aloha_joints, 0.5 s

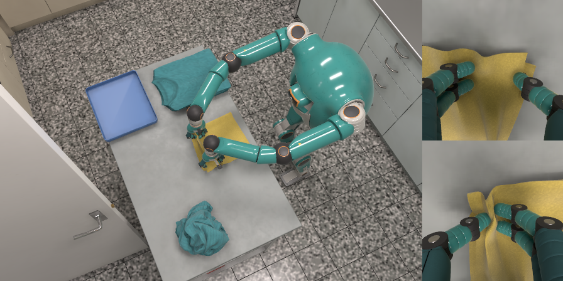R joints 98 28 -72 46 -95 85 37, 632 -89 17, 1 1 -100, -100 -3 -1, 4, tips 0 -11 144, 12 10 145, -12 10 145. L joints 96 25 -66 46 -101 89 43, 625 71 18, 1 0 -100, 100 4 1, 45, tips 0 33 146, 12 -28 146, -12 -30 147. Torso joints 448. Base. Camera 888 680 1794, -16 -37 -92, -91 41 -1
[1.678, 0.441, -1.147, 0.811, -1.755, 1.545, 0.742, 0.36, 0.000, 0.033, 0.146, 0.012, -0.028, 0.146, -0.012, -0.030, 0.147, 1.704, 0.486, -1.252, 0.805, -1.652, 1.490, 0.639, 0.03, 0.000, -0.011, 0.144, 0.012, 0.010, 0.145, -0.012, 0.010, 0.145, 0.448, 0.000, 0.000, 0.000]

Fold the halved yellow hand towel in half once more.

[1.674, 0.440, -1.149, 0.808, -1.755, 1.542, 0.740, 0.25, 0.000, 0.022, 0.143, 0.012, -0.022, 0.144, -0.012, -0.022, 0.145, 1.700, 0.477, -1.256, 0.788, -1.654, 1.485, 0.631, 0.07, 0.000, -0.015, 0.146, 0.012, 0.012, 0.147, -0.012, 0.012, 0.147, 0.447, 0.000, 0.000, 0.000]
